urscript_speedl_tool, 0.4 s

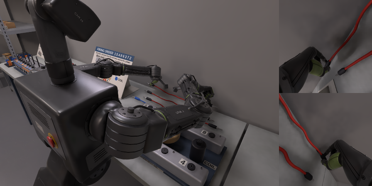R 387 542 795, 50 79 -36, 65 -7 76, 3, tips 14 34 124, 16 59 126, 6 44 67, -10 40 60, -21 40 54. L 79 542 1056, -43 79 44, -65 7 -76, 3, tips 16 -34 124, 16 -59 125, 6 -44 67, -10 -40 59, -21 -40 54. Base. Camera 602, -1 50 86, 100 2 0

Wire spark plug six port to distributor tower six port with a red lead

speedl(in_tool([-0.003, 0.001, -0.001, 0.00, 0.00, 0.00]), a=5) # right
rq_move(255) # right
set_thumb([0.002, 0.002, 0.000]) # right
set_index([0.000, 0.000, 0.000]) # right
set_middle([0.000, 0.000, -0.009]) # right
set_ring([0.000, 0.004, -0.006]) # right
set_little([-0.001, 0.003, -0.005]) # right
speedl(in_tool([-0.003, -0.001, -0.003, 0.00, 0.00, 0.00]), a=5) # left
rq_move(255) # left
set_thumb([0.000, 0.000, 0.000]) # left
set_index([0.000, 0.000, 0.000]) # left
set_middle([0.000, 0.000, -0.009]) # left
set_ring([0.000, -0.002, -0.004]) # left
set_little([-0.001, -0.003, -0.006]) # left
set_base([0.000, 0.000, 0.000])
